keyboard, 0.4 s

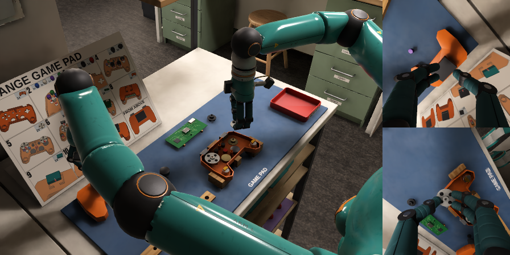R 127 627 745, 0 100 1, 21 1 -98, 19, tips 0 -18 145, 12 18 146, -12 18 147. L -223 620 558, 0 100 0, -100 0 6, 25, tips 0 21 145, 12 -20 147, -12 -21 146. Base. Camera 720, 0 66 75, 100 0 0

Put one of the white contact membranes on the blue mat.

R> d31 f15 w51 e1 x15
